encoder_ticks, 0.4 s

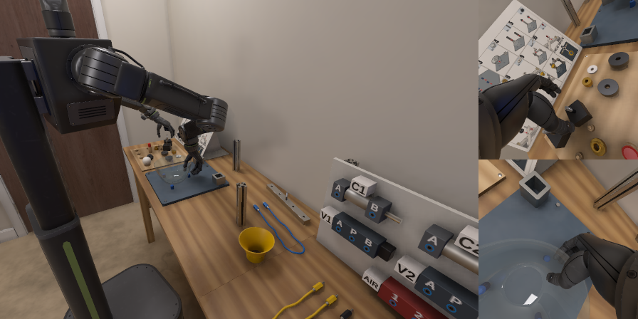R joints 65 18 -108 87 57 -64 97, 414 -7 49, -49 16 -86, 83 -21 -51, 27, tips 12 19 104, 18 58 105, 4 58 105, -11 58 102, -23 59 92. L joints 45 60 -71 69 112 -37 -59, 525 381 89, 0 0 -100, -73 69 0, 60, tips 13 -3 105, 20 -76 106, 5 -76 106, -8 -34 55, -18 -33 50. Torso joints 849. Base. Camera -139 -853 590, 65 62 -44, 69 -72 2
2785,2250,821,3043,2701,1320,3157,27,12,19,104,18,58,105,4,58,105,-11,58,102,-23,59,92,2560,2735,1245,2834,3322,1626,1377,60,13,-3,105,20,-76,106,5,-76,106,-8,-34,55,-18,-33,50,849,0,0,2048

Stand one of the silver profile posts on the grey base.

2790,2253,823,3049,2706,1316,3156,26,12,19,104,18,58,105,4,58,105,-11,59,103,-23,61,92,2560,2735,1245,2834,3322,1626,1377,60,13,-2,105,20,-76,106,5,-76,106,-8,-34,55,-17,-33,50,849,0,0,2048
